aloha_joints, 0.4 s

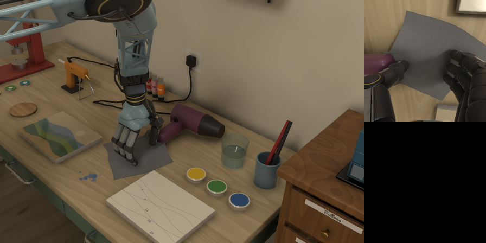R joints 37 74 46 101 95 -42 57, 718 -33 777, 7 -1 -100, -100 0 -7, 79, tips 0 -46 175, 30 57 177, 0 56 177, -30 53 177. Torso joints 631. Camera 40 -830 1534, 62 57 -53, 69 -73 2
[0.647, 1.298, 0.797, 1.771, 1.665, -0.740, 1.000, 0.52, 0.000, -0.046, 0.175, 0.030, 0.057, 0.177, 0.000, 0.056, 0.177, -0.030, 0.053, 0.177, 0.631]

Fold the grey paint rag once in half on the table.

[0.639, 1.314, 0.794, 1.745, 1.671, -0.741, 0.985, 0.92, 0.000, -0.084, 0.173, 0.030, 0.085, 0.175, 0.000, 0.081, 0.176, -0.030, 0.090, 0.173, 0.630]
